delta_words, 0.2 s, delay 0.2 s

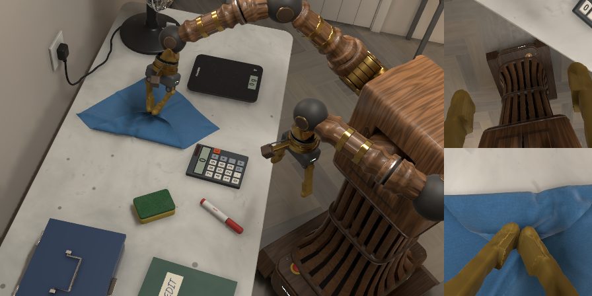R -80 1149 1078, -21 91 -35, -86 0 51, 1. L 267 1046 797, 0 100 0, -57 0 82, 100. Camera 1965, 7 77 64, 100 -10 0

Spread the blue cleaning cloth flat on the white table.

R right 86 down 33 away 40 tipaway 2 cw 27 tipright 2 close 1 L right 0 tipaway 0
